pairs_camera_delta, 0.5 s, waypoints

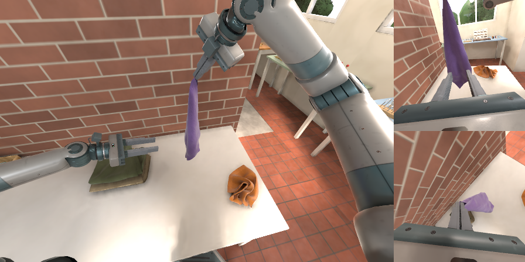R 5 -197 492, -39 21 90, 60 80 7, 2. L -187 58 618, 87 -9 49, 42 64 -64, 44. Base. Head 2 45. Camera 1585, 0 -70 -71

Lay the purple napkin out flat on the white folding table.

R: position x=-3 y=-9 z=+14 rotation rx=-12.8 ry=+4.1 rz=+19.0 grip=-1 | L: position x=+2 y=+3 z=+0 rotation rx=-0.6 ry=-4.7 rz=-3.5 | base forward=+0 left=+0 turn_left=+0.0
